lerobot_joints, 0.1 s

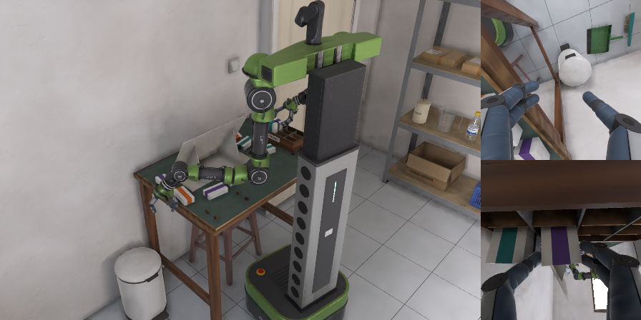R joints 31 14 83 -115 87 -20, 534 -272 918, -10 79 -60, -98 -18 -7, 55, tips 0 -36 145, 12 37 147, -12 37 147. L joints 60 -5 105 -4 -55 -162, 309 596 829, 17 3 -98, 26 96 7, 65, tips 0 42 146, 12 -40 146, -12 -40 147. Torso joints 657. Base. Camera -1218 1221 2168, 68 -48 -55, -57 -82 0
{"right_j1.pos": 30.7, "right_j2.pos": 14.0, "right_j3.pos": 82.9, "right_j4.pos": -115.1, "right_j5.pos": 86.7, "right_j6.pos": -20.1, "right_grip.pos": 44, "right_thumb_x.pos": 0.0, "right_thumb_y.pos": -35.8, "right_thumb_z.pos": 144.8, "right_index_x.pos": 11.5, "right_index_y.pos": 36.5, "right_index_z.pos": 146.6, "right_middle_x.pos": -11.5, "right_middle_y.pos": 36.5, "right_middle_z.pos": 146.7, "left_j1.pos": 60.5, "left_j2.pos": -5.5, "left_j3.pos": 105.5, "left_j4.pos": -3.7, "left_j5.pos": -55.1, "left_j6.pos": -161.5, "left_grip.pos": 52, "left_thumb_x.pos": 0.0, "left_thumb_y.pos": 42.1, "left_thumb_z.pos": 145.7, "left_index_x.pos": 11.5, "left_index_y.pos": -40.4, "left_index_z.pos": 146.3, "left_middle_x.pos": -11.5, "left_middle_y.pos": -40.2, "left_middle_z.pos": 146.7, "t1.pos": 656.9, "forward.pos": 0.0, "left.pos": 0.0, "turn_left.pos": 0.0}

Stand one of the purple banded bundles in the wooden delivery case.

{"right_j1.pos": 30.8, "right_j2.pos": 14.1, "right_j3.pos": 83.5, "right_j4.pos": -115.1, "right_j5.pos": 87.0, "right_j6.pos": -19.6, "right_grip.pos": 44, "right_thumb_x.pos": 0.0, "right_thumb_y.pos": -35.9, "right_thumb_z.pos": 144.8, "right_index_x.pos": 11.5, "right_index_y.pos": 37.2, "right_index_z.pos": 146.6, "right_middle_x.pos": -11.5, "right_middle_y.pos": 37.2, "right_middle_z.pos": 146.7, "left_j1.pos": 60.5, "left_j2.pos": -5.5, "left_j3.pos": 105.5, "left_j4.pos": -3.7, "left_j5.pos": -55.1, "left_j6.pos": -161.6, "left_grip.pos": 52, "left_thumb_x.pos": 0.0, "left_thumb_y.pos": 42.0, "left_thumb_z.pos": 145.8, "left_index_x.pos": 11.5, "left_index_y.pos": -40.7, "left_index_z.pos": 146.3, "left_middle_x.pos": -11.5, "left_middle_y.pos": -40.2, "left_middle_z.pos": 146.7, "t1.pos": 656.9, "forward.pos": 0.0, "left.pos": -0.1, "turn_left.pos": 0.0}
